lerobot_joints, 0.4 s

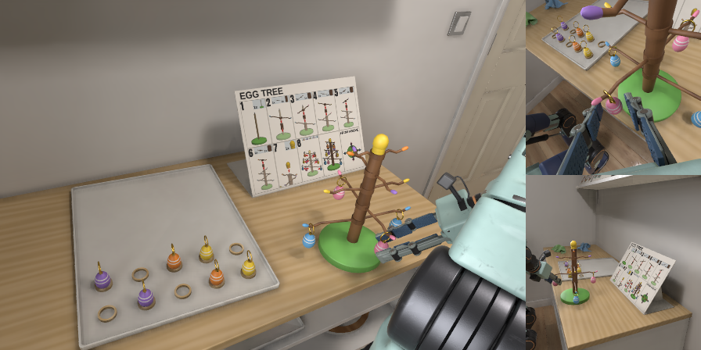R joints 69 42 0 116 46 60 -157, 308 -248 871, 46 56 -69, 76 -64 -1, 44. Torso joints 357. Base. Camera -60 279 1424, 72 -41 -57, -45 -89 7
{"j1.pos": 69.4, "j2.pos": 42.0, "j3.pos": -0.4, "j4.pos": 115.7, "j5.pos": 46.5, "j6.pos": 60.0, "j7.pos": -157.1, "grip.pos": 32, "t1.pos": 356.5, "forward.pos": 0.0, "left.pos": 0.0, "turn_left.pos": 0.0}

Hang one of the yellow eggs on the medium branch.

{"j1.pos": 69.6, "j2.pos": 41.7, "j3.pos": -0.6, "j4.pos": 115.4, "j5.pos": 46.1, "j6.pos": 60.6, "j7.pos": -156.9, "grip.pos": 32, "t1.pos": 356.6, "forward.pos": -0.1, "left.pos": 0.0, "turn_left.pos": 0.0}
